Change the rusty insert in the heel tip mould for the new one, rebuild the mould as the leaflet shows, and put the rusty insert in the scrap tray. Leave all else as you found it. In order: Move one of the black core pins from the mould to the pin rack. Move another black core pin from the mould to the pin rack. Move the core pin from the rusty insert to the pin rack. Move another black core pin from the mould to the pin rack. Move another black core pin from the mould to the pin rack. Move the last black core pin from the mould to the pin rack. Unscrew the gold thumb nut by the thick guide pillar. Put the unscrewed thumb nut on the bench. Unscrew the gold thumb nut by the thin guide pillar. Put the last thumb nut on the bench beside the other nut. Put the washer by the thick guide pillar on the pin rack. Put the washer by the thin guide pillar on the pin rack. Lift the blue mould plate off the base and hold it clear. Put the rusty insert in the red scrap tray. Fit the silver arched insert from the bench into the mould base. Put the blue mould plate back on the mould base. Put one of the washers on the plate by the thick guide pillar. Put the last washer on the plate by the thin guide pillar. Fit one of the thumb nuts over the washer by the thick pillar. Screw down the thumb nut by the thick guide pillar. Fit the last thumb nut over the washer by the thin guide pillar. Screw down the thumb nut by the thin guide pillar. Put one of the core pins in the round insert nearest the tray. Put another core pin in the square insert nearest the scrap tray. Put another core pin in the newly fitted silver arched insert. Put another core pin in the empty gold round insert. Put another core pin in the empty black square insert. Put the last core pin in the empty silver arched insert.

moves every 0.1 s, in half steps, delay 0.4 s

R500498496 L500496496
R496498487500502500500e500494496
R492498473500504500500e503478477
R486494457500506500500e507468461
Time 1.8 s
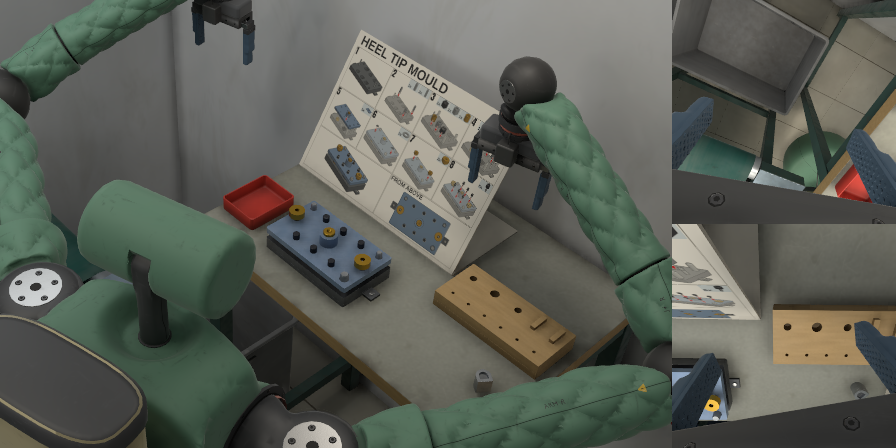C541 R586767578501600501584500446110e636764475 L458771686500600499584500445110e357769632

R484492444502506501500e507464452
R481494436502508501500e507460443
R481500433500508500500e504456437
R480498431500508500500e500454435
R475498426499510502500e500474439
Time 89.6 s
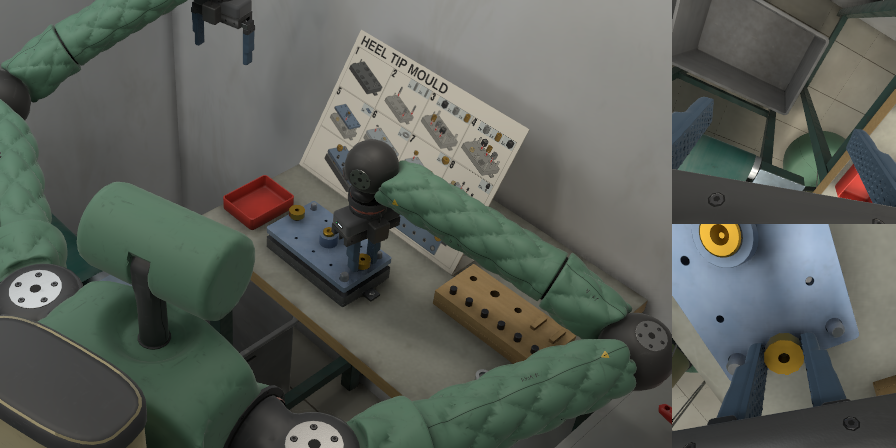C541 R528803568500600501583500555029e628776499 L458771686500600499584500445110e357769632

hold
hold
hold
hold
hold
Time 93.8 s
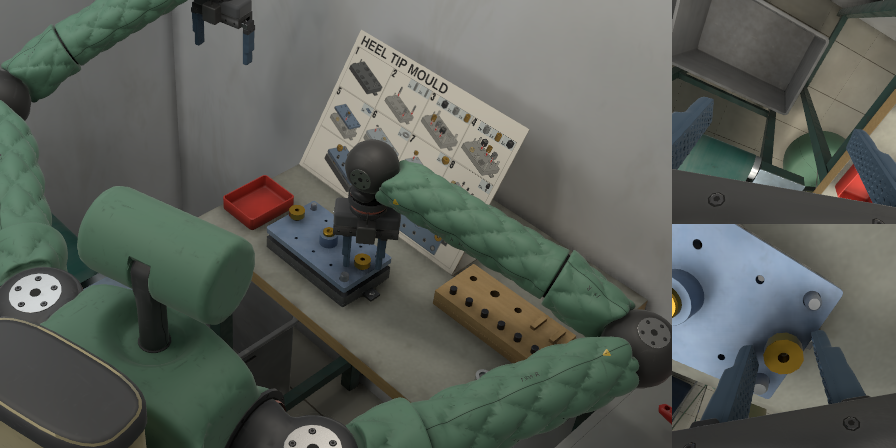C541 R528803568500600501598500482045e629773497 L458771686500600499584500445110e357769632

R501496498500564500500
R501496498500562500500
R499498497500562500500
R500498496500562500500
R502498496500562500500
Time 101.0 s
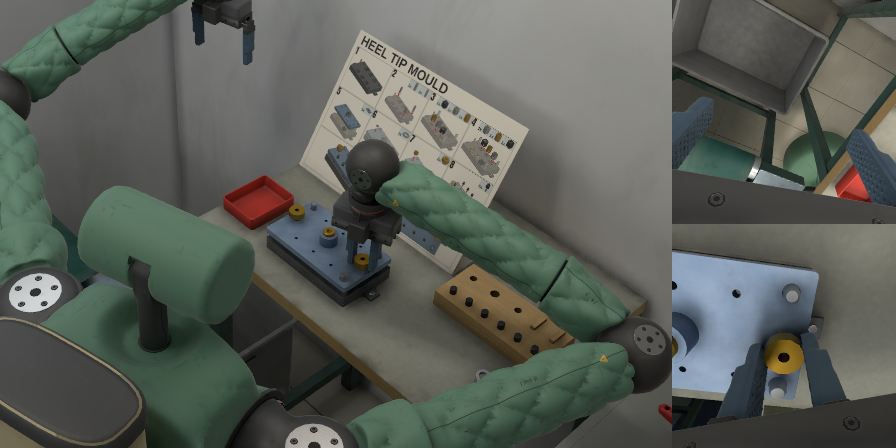C541 R528803568500600501595500470029e628780499 L458771686500600499584500445110e357769632

R502498496500418500500
R502498496500436500500
R501498498500468500500
hold
hold
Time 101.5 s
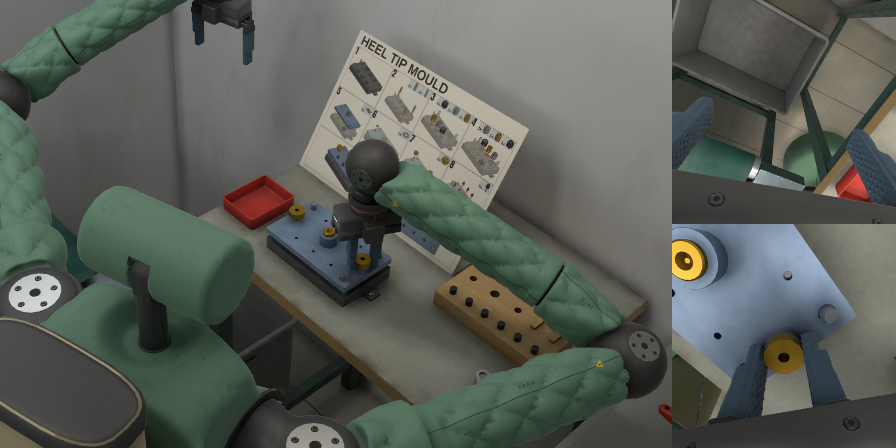C541 R528803568499600501593500536029e627784501 L458771686500600499584500445110e357769632

hold
R501498498500500500500
Re501494498
R499496497
R501498498e498512504
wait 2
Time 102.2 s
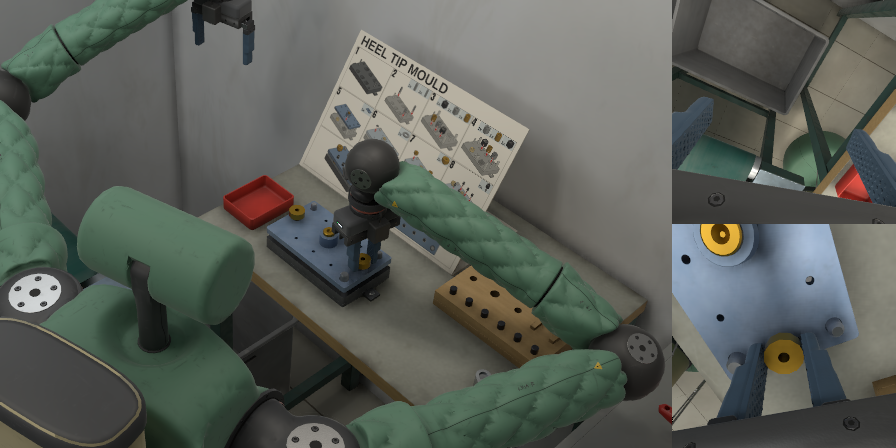C541 R528803568499600501583500556029e627784501 L458771686500600499584500445110e357769632

hold
hold
hold
hold
hold
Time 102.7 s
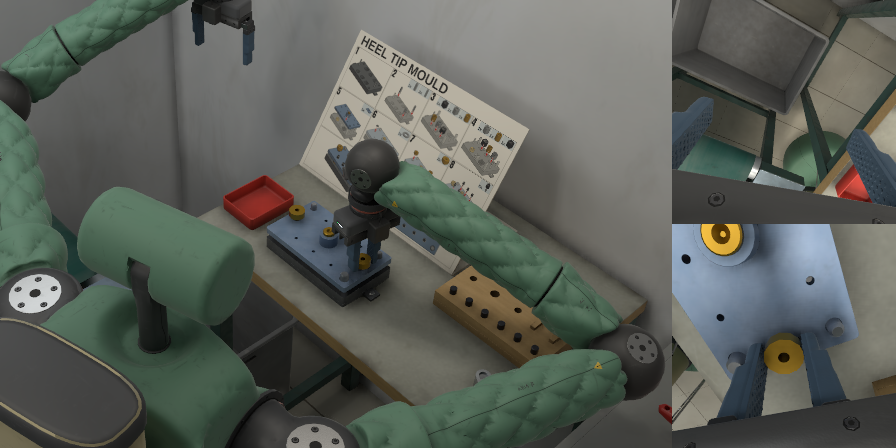C541 R528803568499600500583500556029e627785501 L458771686500600499584500445110e357769632

hold
hold
R499498497
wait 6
R501498498500500500516
hold
hold
hold
hold
R500496496
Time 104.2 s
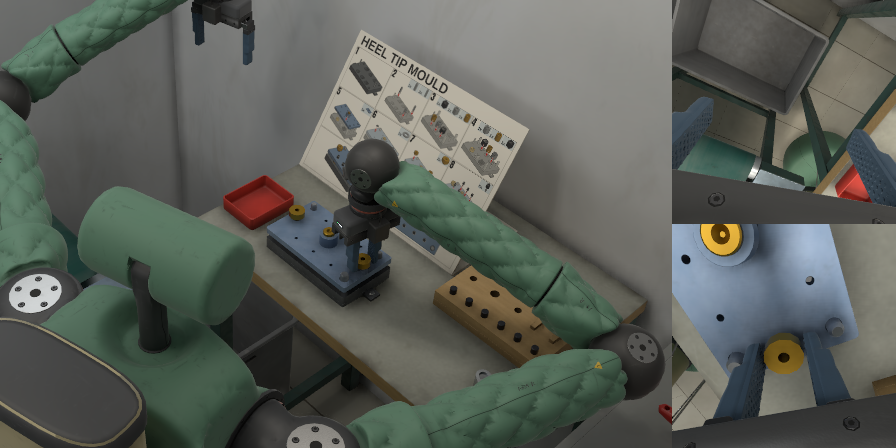C541 R528803568499600500583500556045e627785501 L458771686500600499584500445110e357769632

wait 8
R501498498500508500500
R501498498500530500500
R499498497500552500500
R499498497502562501500
R501498498502562501500
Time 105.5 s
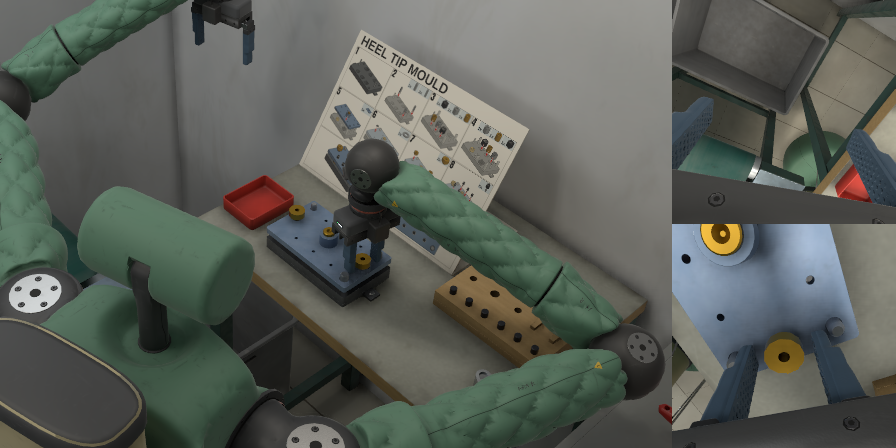C541 R528803568499600500583500555045e627785501 L458771686500600499584500445110e357769632

R502498496500562500500
R499496497500562500500
R499496497500562500500
R501498498500562500500
R501498498500564500500
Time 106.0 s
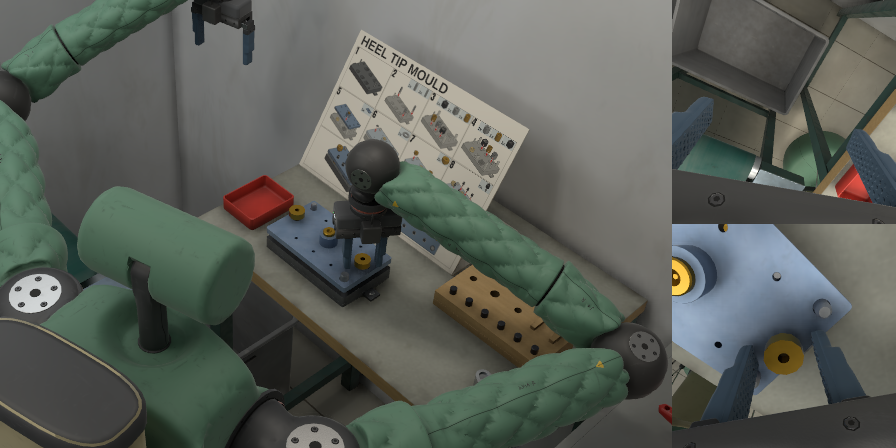C541 R528803568500600501600500504045e627783500 L458771686500600499584500445110e357769632

R499496497502562501500
R499496497502562501500
R502498496500564500500
R502498496500564500500
R499498497500562500500
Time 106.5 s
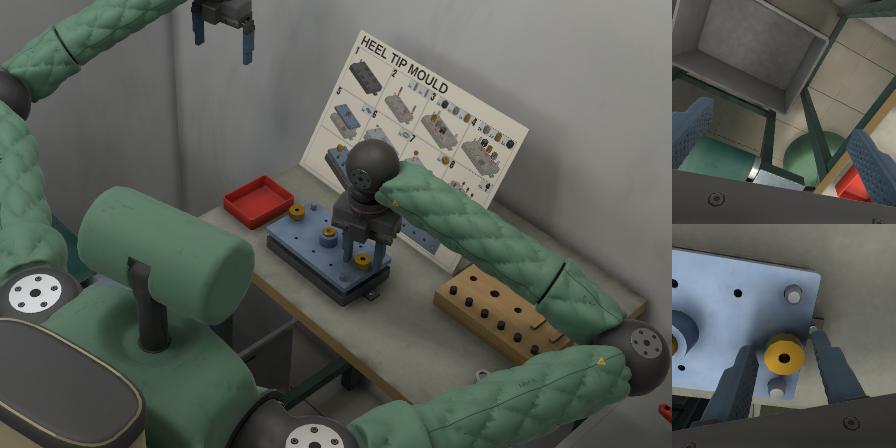C541 R528803568500600501586500448045e628781500 L458771686500600499584500445110e357769632

R499498497500562500500
R501498498502562501500
R502496496502562501500
R502496496500564500500
R501498498500562500500
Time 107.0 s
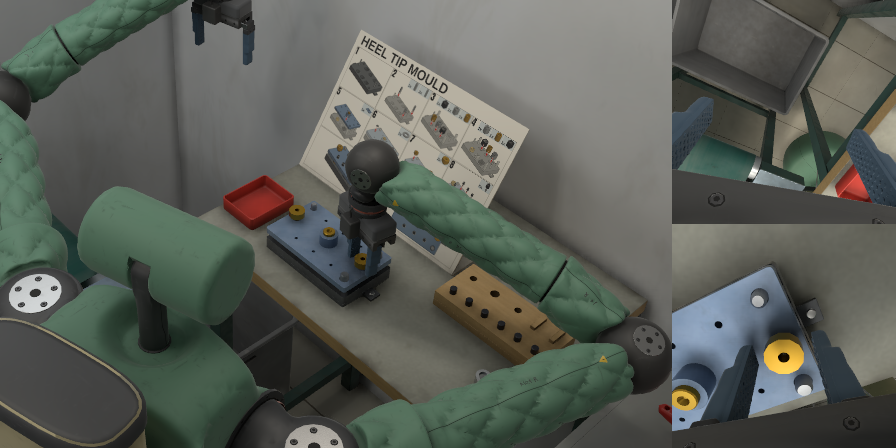C541 R528803568501600500542500409045e628778499 L458771686500600499584500445110e357769632

R501498498500562500500
R499498497500562500500
R499496497500562500500
R499496497502560501500
R499496497502562501500
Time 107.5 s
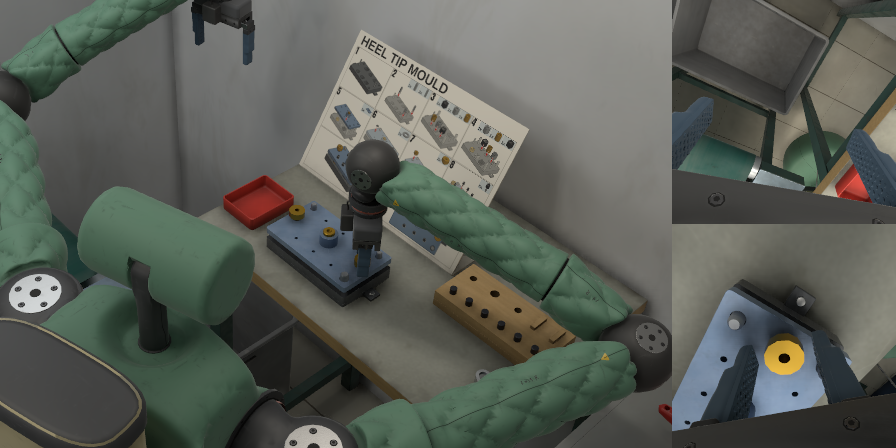C541 R528803568501600500492501400045e628777498 L458771686500600499584500445110e357769632

R499498497500562500500
R501498498500564500500
R501498498500554500500
R500498496500532500500
hold
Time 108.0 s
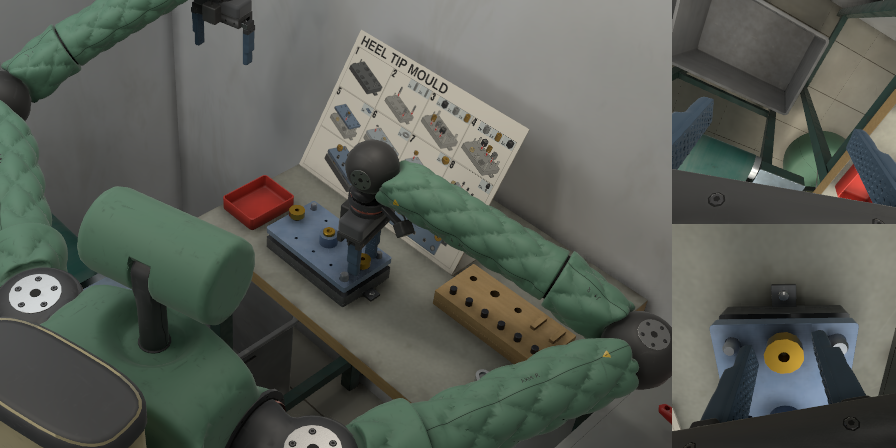C541 R528803568501600500434501425045e629773498 L458771686500600499584500445110e357769632

hold
hold
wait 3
R501496498500500500492
hold
hold
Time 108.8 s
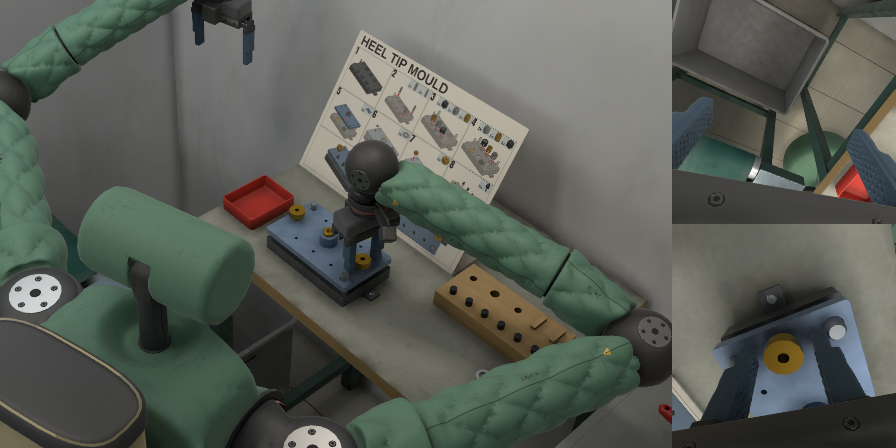C541 R528803568501600499417501444045e629772497 L458771686500600499584500445110e357769632

R499498497502500501492
hold
R501498498500500500492
hold
hold
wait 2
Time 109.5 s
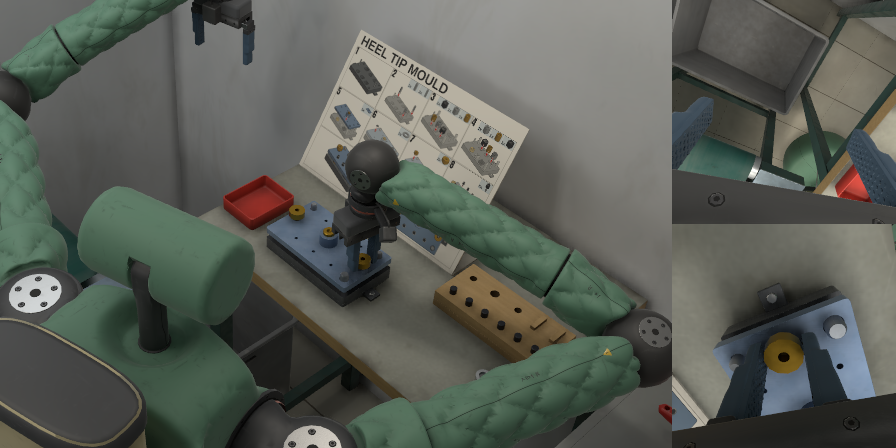C541 R529803568501600500417501444030e629772497 L458771686500600499584500445110e357769632

hold
hold
hold
R500498496
hold
hold
R499498497
hold
hold
hold
hold
hold
R501498498
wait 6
R501498498500490500500
R501498498500462500500
R500496496500436500500
R500496496500422500500
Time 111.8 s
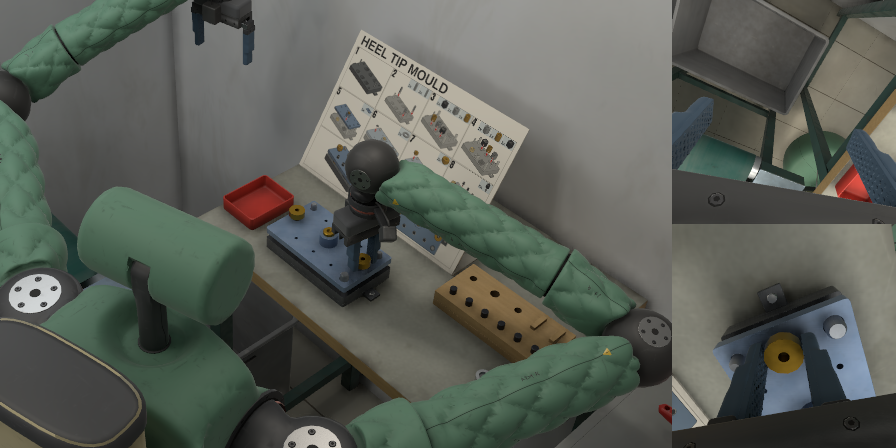C541 R529803568501600500417501444029e629772497 L458771686500600499584500445110e357769632

R500496496500420500500
R500496496500420500500
R502496496500420500500
R502496496500420500500
R502496496500422500500
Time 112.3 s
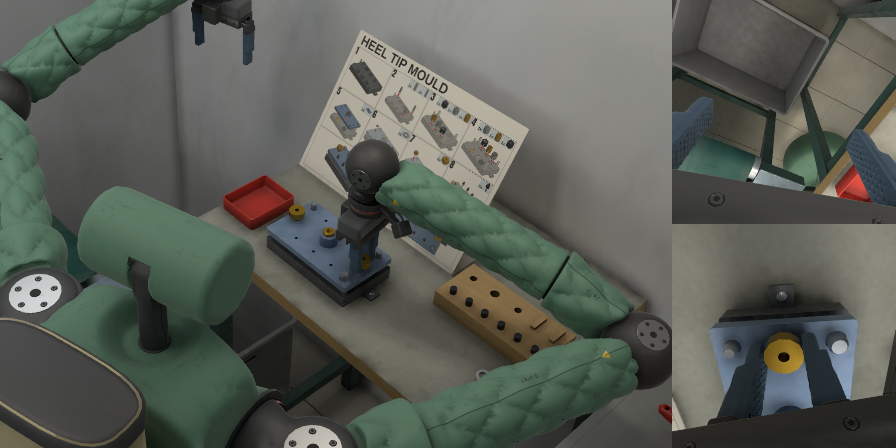C541 R528803568501600500452501413029e628776498 L458771686500600499584500445110e357769632

R501496498500422500500
R501496498500422500500
R501496498500422500500
R501496498500432500500
R501496498500460500500
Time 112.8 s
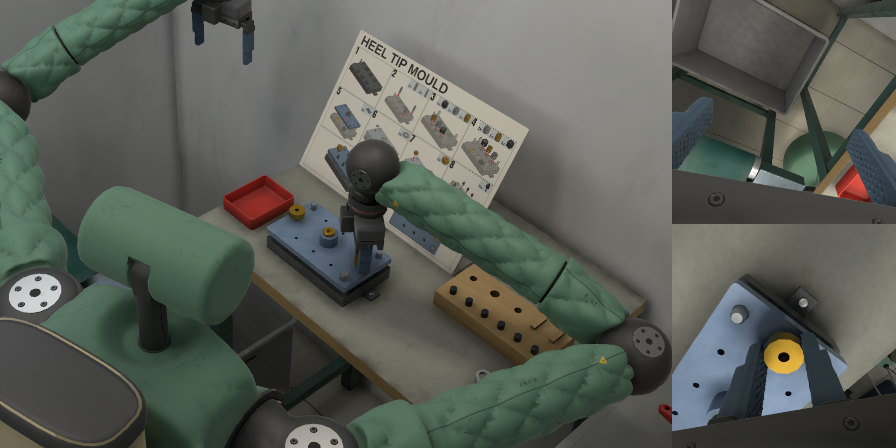C541 R528802568501600501523501403029e628781500 L458771686500600499584500445110e357769632

hold
hold
R501498498500500500500
hold
R501496498e501492498
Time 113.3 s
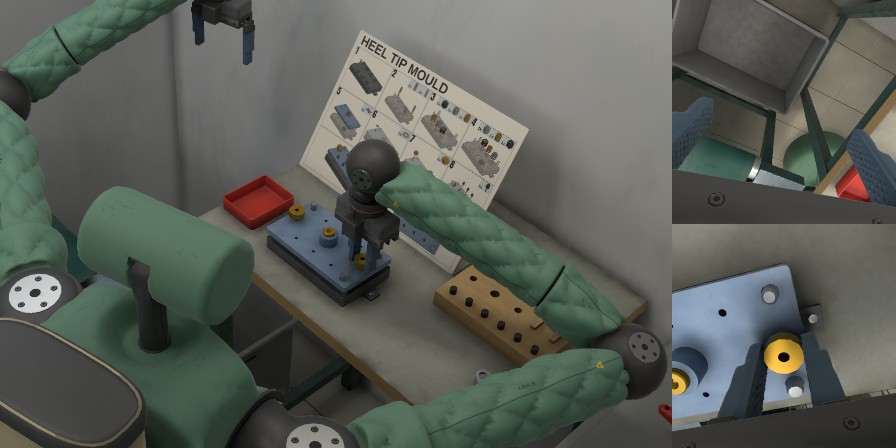C541 R528802568500600501570501428029e627784501 L458771686500600499584500445110e357769632

R501498498e499506502 Le512504504
hold
hold
hold
hold
hold
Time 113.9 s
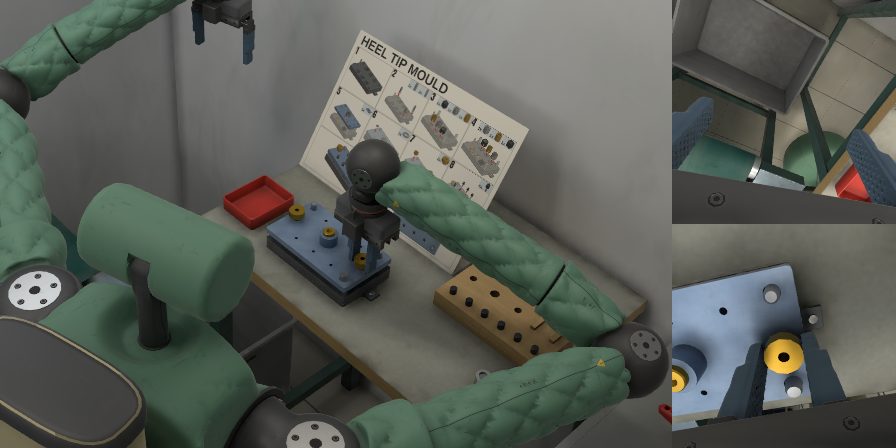C541 R528802568500600501570501429029e627784501 L458771685500600499584500445110e357770632

hold
hold
hold
hold
hold
R499498497
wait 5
R499498497500500500516
hold
hold
hold
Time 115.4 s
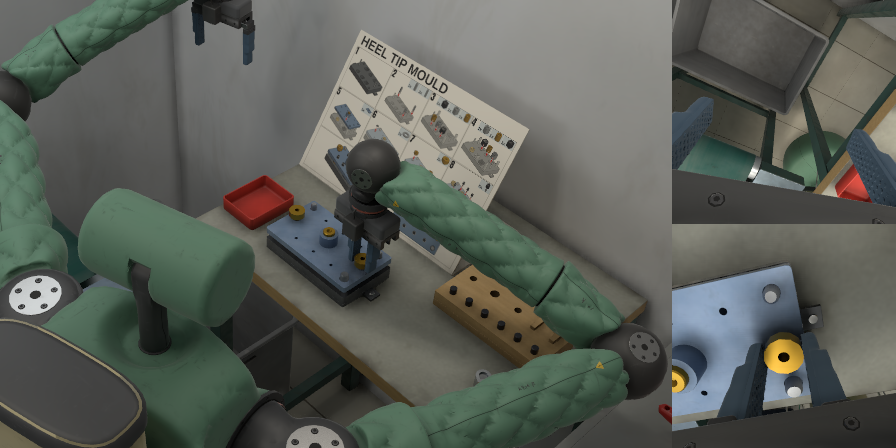C541 R528802568500600501570501428029e627784501 L458771686500600499584500445110e357769632

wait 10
R502498496500500500496
hold
R501496498500500500496
R499496497
R499498497502500501496
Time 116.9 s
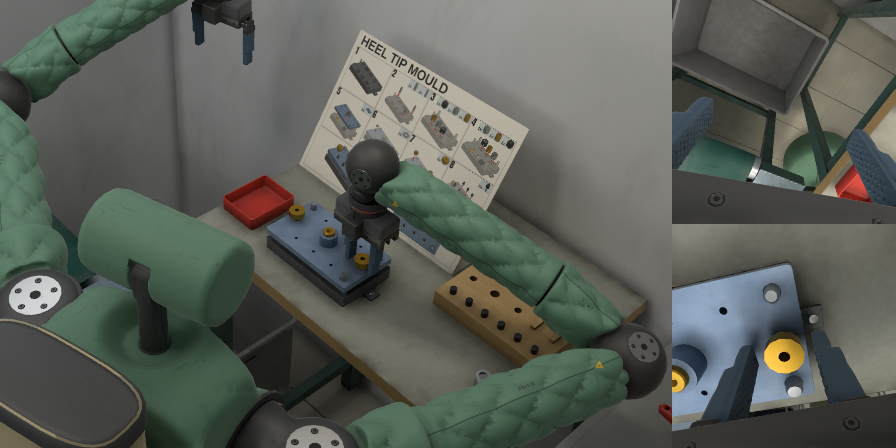C541 R528803568500600501570500428045e627784501 L458771686500600499584500445110e357769632

hold
R501498498500500500496
hold
R501496498500500500496
hold
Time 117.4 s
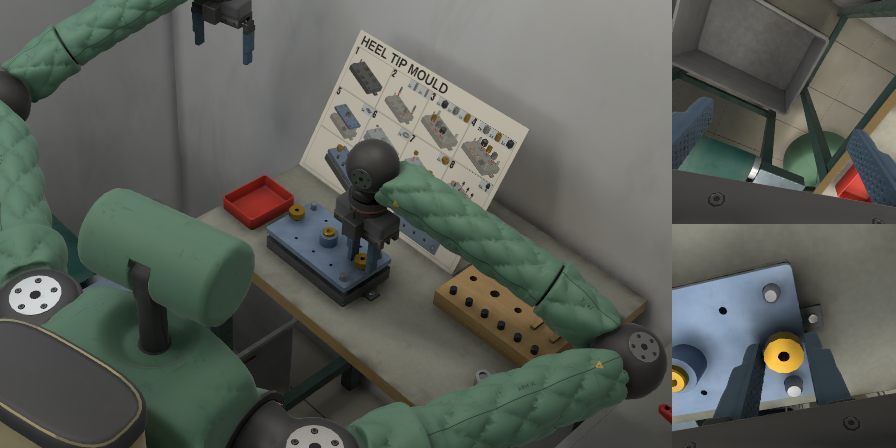C541 R528803568500600501570501428033e627784501 L458771686500600499584500445110e357769632

R501496498500500500496
hold
R499496497500500500505
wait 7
R502496496
hold
hold
hold
hold
hold
R499496497500494500500
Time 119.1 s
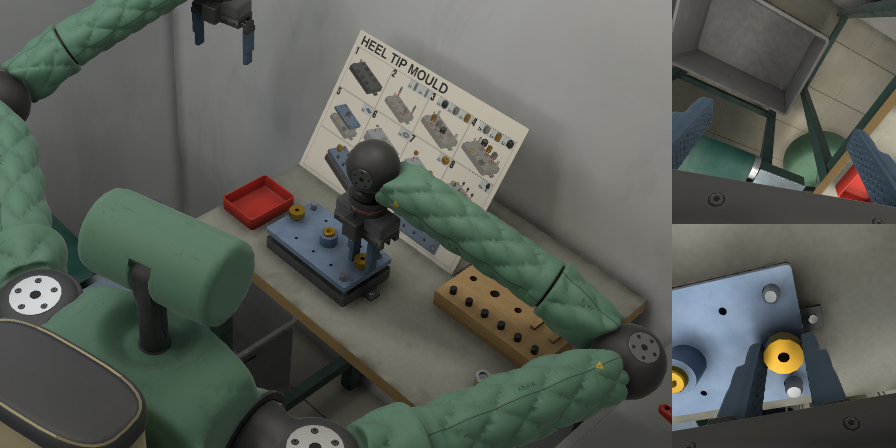C541 R528803568500600501570500428029e627784501 L458771686500600499584500445110e357769632

R499496497500482500500
R499496497502472501500
R501496498502468501500
R501496498500468500500
R501496498500468500500
R501496498502468501500
R501496498502468501500
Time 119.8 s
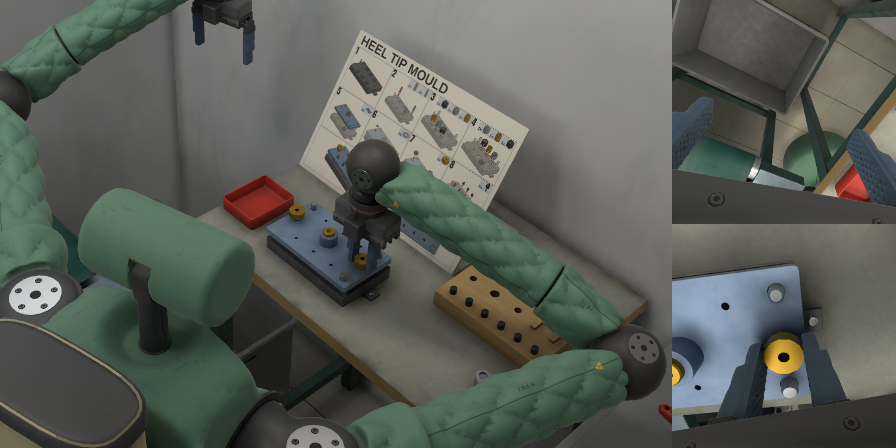C541 R528803568500600501579501439029e627785501 L458771686500600499584500445110e357769632

R500496496503470499500
R499496497500470500500
R499496497500468500500
R499496497500468500500
R502496496502468501500
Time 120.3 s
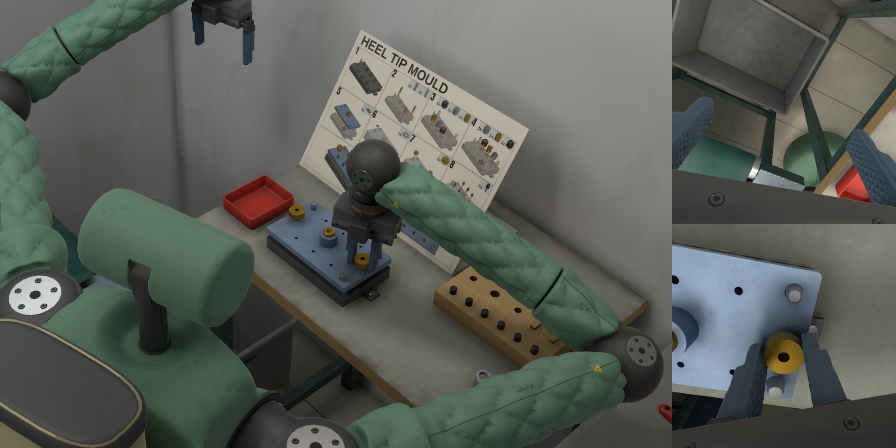C541 R528803568500600501594501465029e627787501 L458771686500600499584500445110e357769632

R502496496502468501500
R502496496500470500500
R499496497500470500500
R499496497500468500500
R499496497500468500500
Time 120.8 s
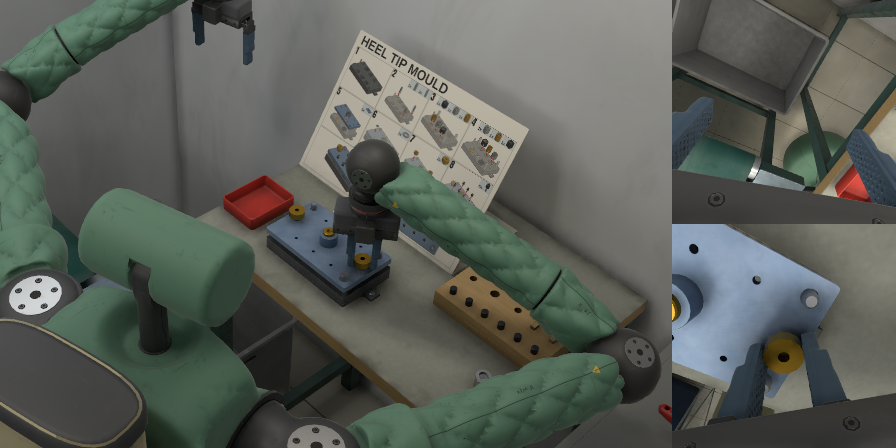C541 R528803568499600501600501494029e626789502 L458771686500600499584500445110e357769632

R502496496500476500500
hold
hold
hold
R502498496500500500516
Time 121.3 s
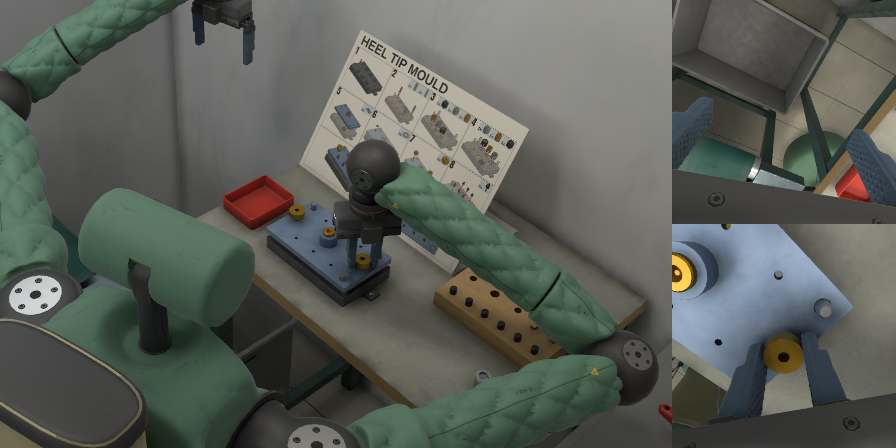C541 R528803568499600501598501522029e626790503 L458771686500600499584500445110e357769632

hold
hold
hold
hold
hold
hold
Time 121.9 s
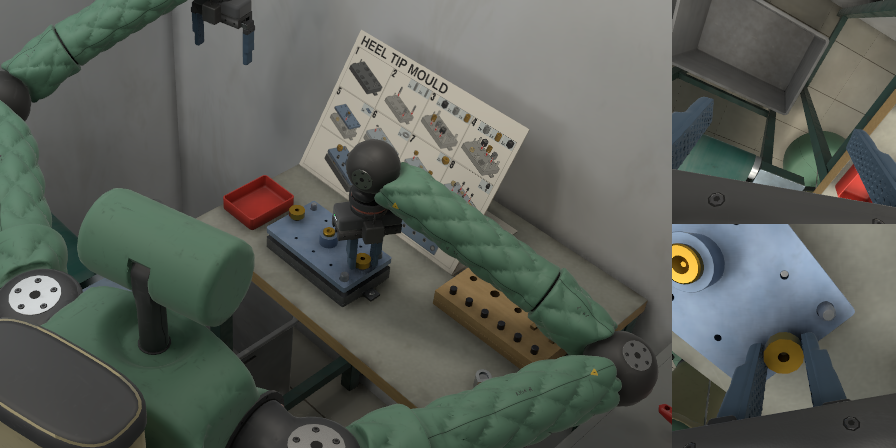C541 R528803568499600501597501524045e626790502 L458771686500600499584500445110e357769632

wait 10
R499498497500514500500
R498498499500538500500
R498496499500556500500
R501496498500562500500
R502496496500564500500
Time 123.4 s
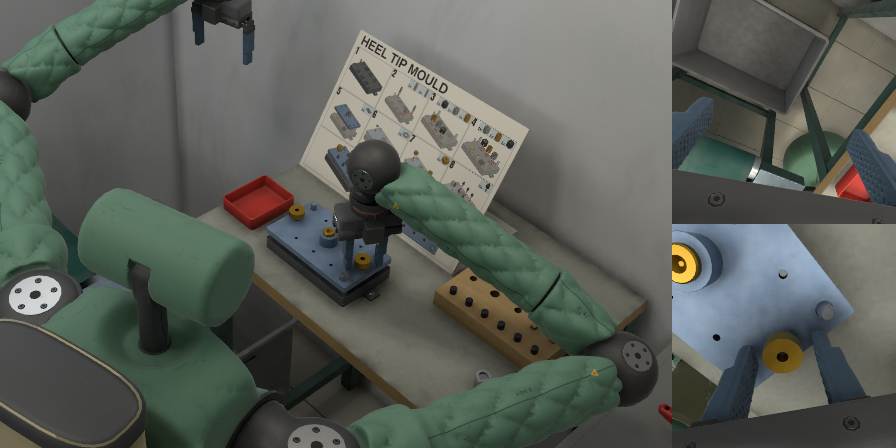C541 R528803568499600501598501521045e626790502 L458771686500600499584500445110e357769632

R502498496500562500500
R499498497500562500500
R499498497500562500500
R499496497500564500500
R501496498500562500500
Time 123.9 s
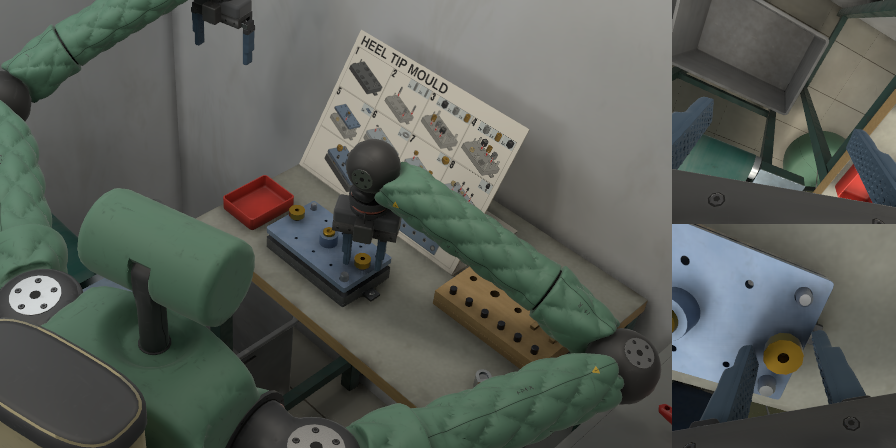C541 R528803568500600501594501466045e627788502 L458771686500600499584500445110e357769632

R501498498500562500500
R501498498502562501500
R499496497502562501500
R499496497500562500500
R499498497500562500500
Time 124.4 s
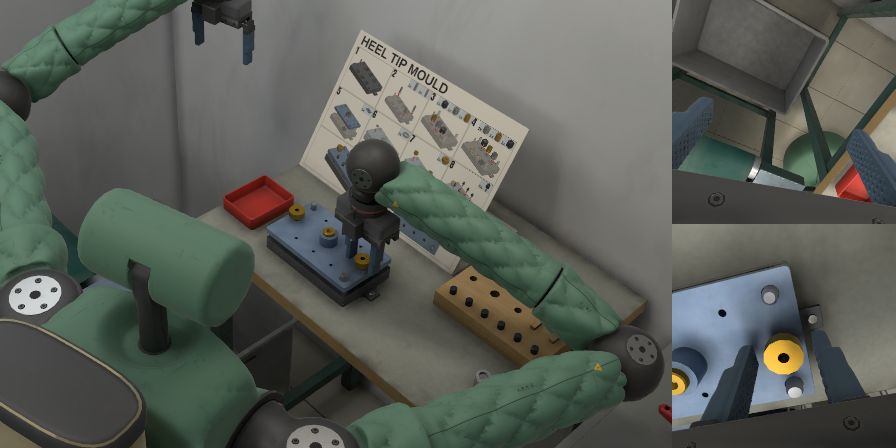C541 R528803568500600501564500424045e627786501 L458771686500600499584500445110e357769632

R501498498500562500500
R501498498500562500500
R501498498500564500500
R499496497500564500500
R500496496500562500500
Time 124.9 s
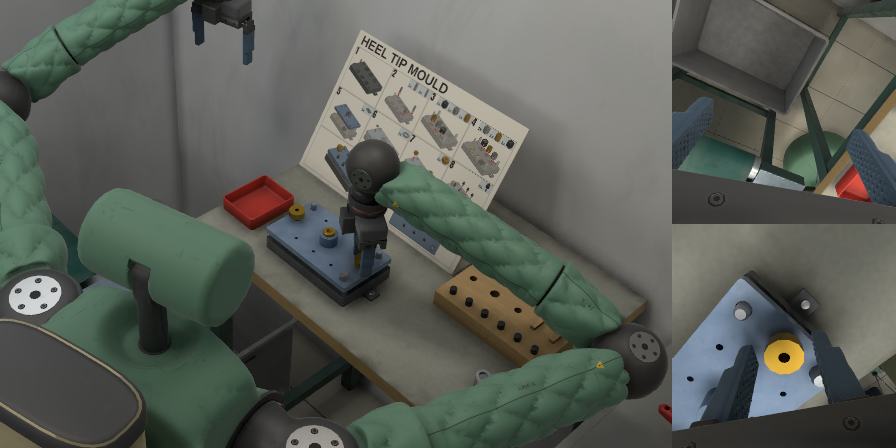C541 R528803568501600501512500401045e627784501 L458771686500600499584500445110e357769632

R500498496500562500500
R502498496500562500500
R501498498500564500500
R501498498502562501500
R499496497502562501500
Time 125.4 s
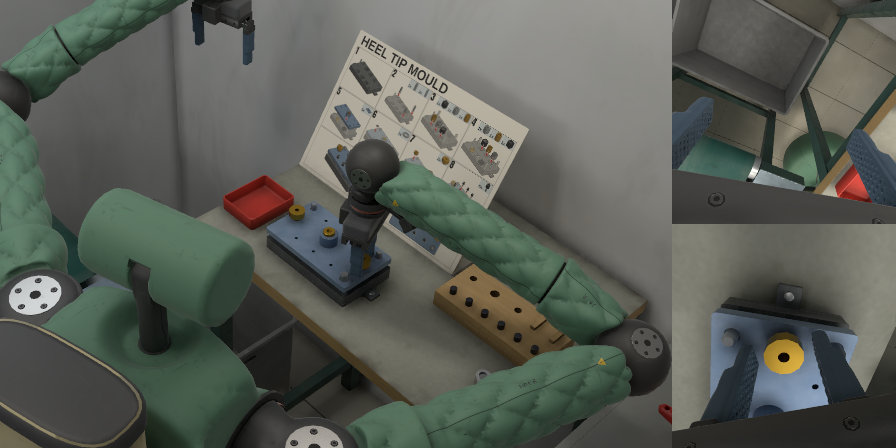C541 R528803568501600500450500413045e628780500 L458771686500600499584500445110e357769632

R499496497500562500500
R501496498500562500500
R501498498500550500500
R500498496500524500500
hold
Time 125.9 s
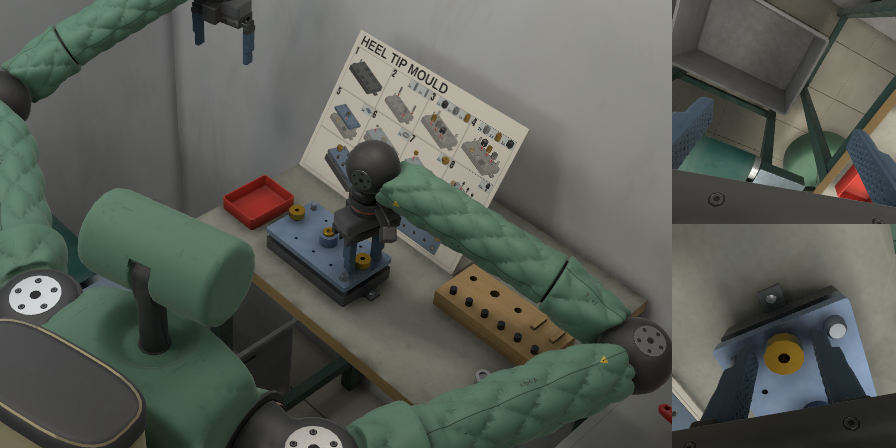C541 R529803568500600500414500450045e628778499 L458771686500600499584500445110e357769632

hold
hold
R501498498
hold
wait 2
R499498497500500500496
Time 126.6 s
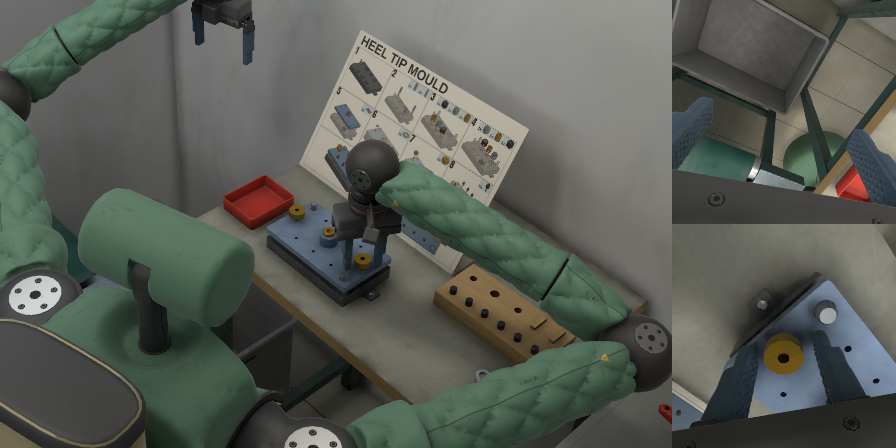C541 R529803568500600499403500476045e628777498 L458771686500600499584500445110e357769632

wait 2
R502496496500500500496
hold
R501496498500500500496
hold
R499498497502500501496
hold
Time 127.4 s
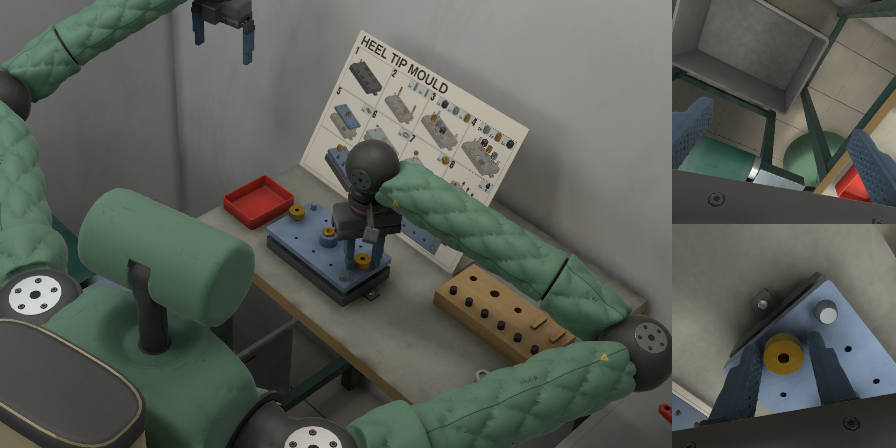C541 R529803568500600499403500476037e628777498 L458771686500600499584500445110e357769632

R502498496500500500496
hold
R502498496500500500496
R499498497500500500505
hold
hold
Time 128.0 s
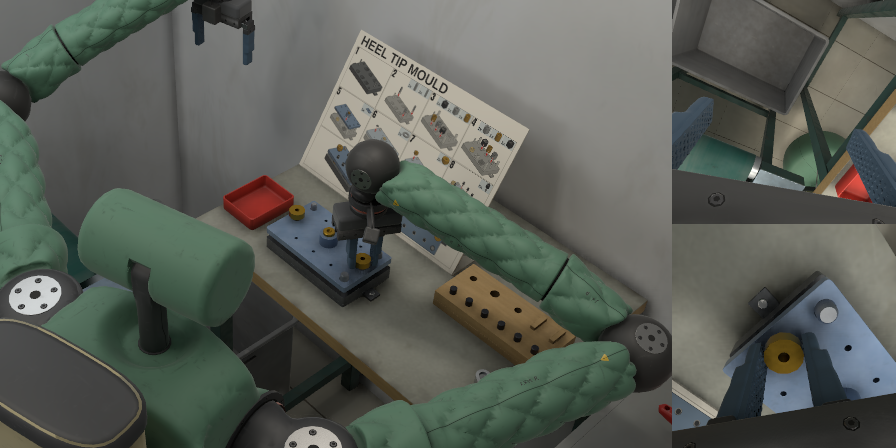C541 R529802568500600499403500476029e628777498 L458771686500600499584500445110e357769632

hold
hold
hold
hold
hold
hold
R501498498
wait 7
R502498496500484500500
R502498496500452500500
R500498496500430500500
R499496497500422500500
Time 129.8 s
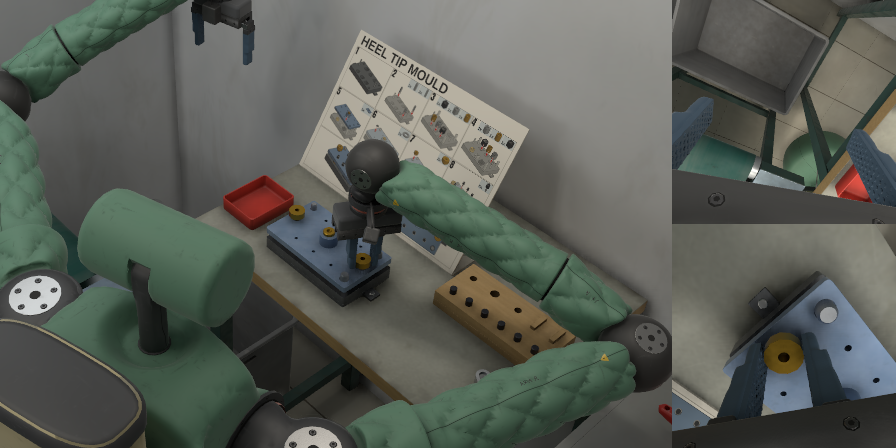C541 R529802568500600499403500476029e628777499 L458771686500600499584500445110e357770632

R499496497500420500500
R500496496500420500500
R500496496502420501500
R500496496502422501500
R501498498500422500500
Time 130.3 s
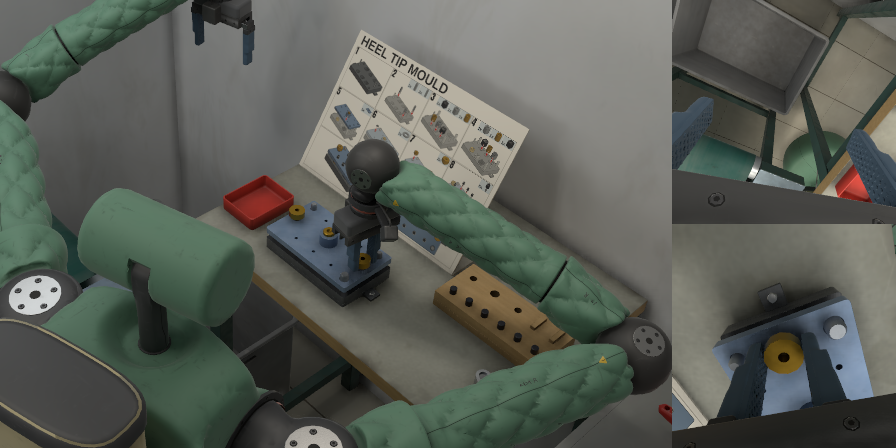C541 R528802568501600499428500431029e628781500 L458771686500600499584500445110e358769632

R501498498500422500500
R501498498500422500500
R501496498500420500500
R501496498502420501500
R501496498502422501500
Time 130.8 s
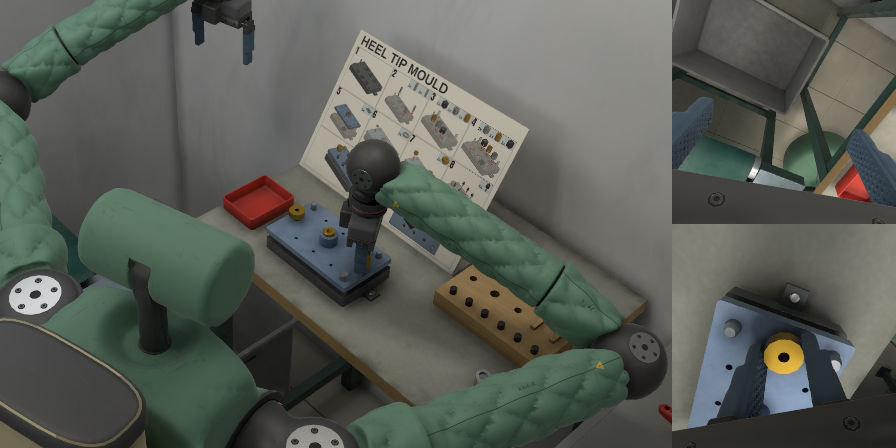C541 R528802568500600500492500400029e627785501 L458771686500600499584500445110e357769632

R499498497502422501500
R499498497503420499500
R499498497502422501500
R500496496500422500500
R500496496500422500500
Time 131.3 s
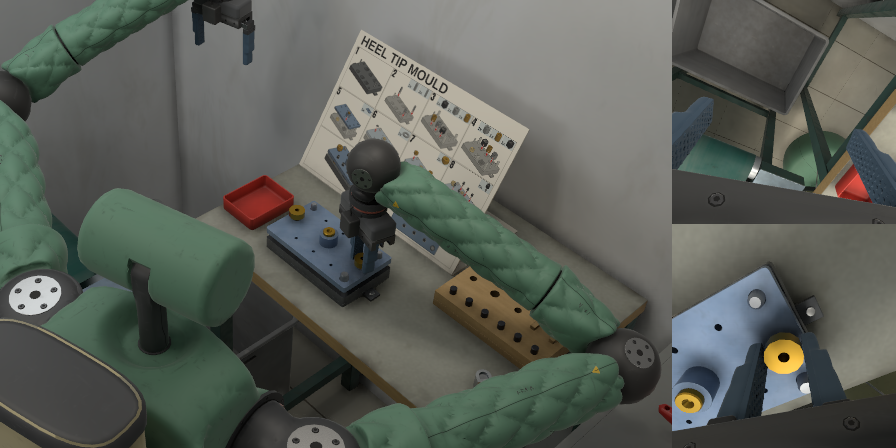C541 R528802568500600500561500420029e626790502 L458771686500600499584500445110e358769632

R500496496502422501500
R501498498502422501500
R501498498500422500500
R501498498500422500500
R501498498500422500500
